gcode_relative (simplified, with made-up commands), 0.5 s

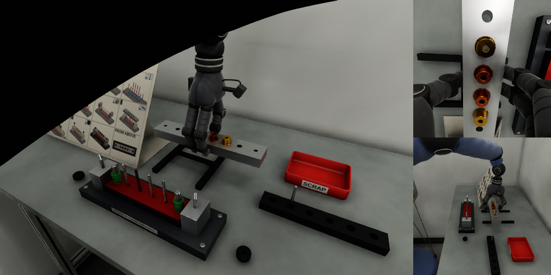R 754 -184 111, -4 1 -100, -100 0 4, 49, tips 0 -36 176, 15 35 179, -15 35 179. Base. Camera 319 -420 435, 74 40 -54, 47 -88 -1

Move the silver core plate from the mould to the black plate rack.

G91 G1 X92.8 Y23.2 Z-42.7 A0.3 B-0.3 C0.0 S33.9
